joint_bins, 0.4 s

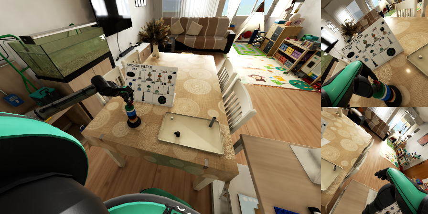R joints 8 111 17 112 101 -69 29, 444 -352 476, 0 0 -100, 100 0 0, 96, tips 15 -12 123, 21 106 124, 4 106 125, -13 107 122, -28 104 102. L joints -13 69 10 120 47 -59 40, 455 380 197, 7 -5 -100, -99 -16 -6, 2, tips 15 -34 125, 17 -57 126, 6 -45 63, -10 -43 56, -22 -42 51. Torso joints 315. Base. Head 23 42. Camera 102 33 614, 64 29 -71, 39 -92 -2

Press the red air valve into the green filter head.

128 128 128 128 128 128 128 255 128 128 128 128 128 128 128 128 128 128 128 128 128 128 128 137 134 118 128 129 121 131 0 128 128 128 128 128 128 128 128 128 128 128 128 128 128 128 128 128 128 128 128 128
